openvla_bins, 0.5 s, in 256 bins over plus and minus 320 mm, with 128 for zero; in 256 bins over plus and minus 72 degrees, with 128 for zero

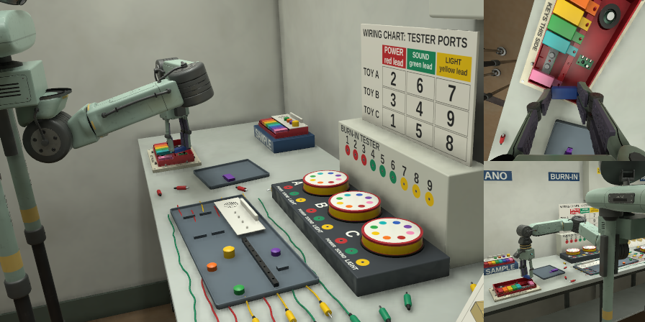R -209 -57 1662, 9 95 31, 77 -26 58, 44. Base. Camera 522, -9 -95 -31

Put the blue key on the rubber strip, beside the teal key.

108 128 140 132 163 140 81 128 128 128
